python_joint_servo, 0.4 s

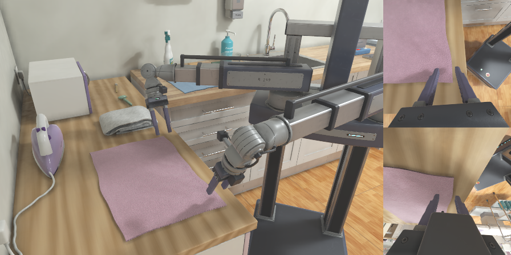R joints 78 66 66 24 -106 58, 237 -610 929, 32 35 -88, -73 68 0, 40. L joints -38 120 148 28 -92 85, 505 -321 929, -32 -34 -89, -73 68 0, 40. Torso joints 650. Camera 1150 -177 1472, -84 -29 -47, -33 95 0
right.servo_j([1.360, 0.066, 0.066, 0.412, -1.844, 1.013])
right.gripper.move(0.040)
left.servo_j([-0.656, 0.120, 0.148, 0.483, -1.612, 1.489])
left.gripper.move(0.040)
torso.move(0.650)

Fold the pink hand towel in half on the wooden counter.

right.servo_j([1.365, 0.067, 0.067, 0.420, -1.851, 1.011])
left.servo_j([-0.652, 0.121, 0.149, 0.492, -1.614, 1.485])
torso.move(0.638)
